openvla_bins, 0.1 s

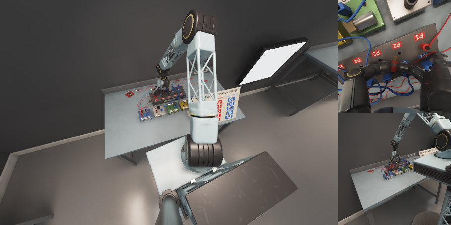R -56 -193 1120, -2 57 82, -99 -11 6, 11, tips 0 -20 157, 30 108 171, 0 14 160, -30 95 176. Camera 1790, 0 -53 -85

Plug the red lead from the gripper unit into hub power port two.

128 127 126 128 128 128 0 128 128 128 128 128 128 128 128 128 128 128 128
